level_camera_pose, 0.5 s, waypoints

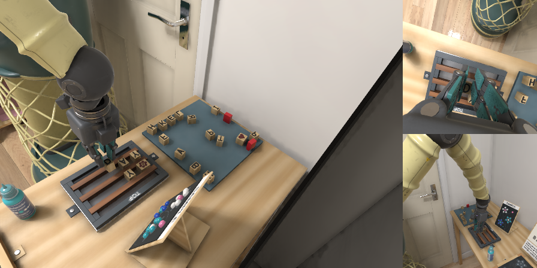R -188 461 367, -10 99 9, 68 0 74, 17. Camera 536, 7 71 70, 99 -10 0
R453615342490599509568500574017

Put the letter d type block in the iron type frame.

R453620342490599509568500574010
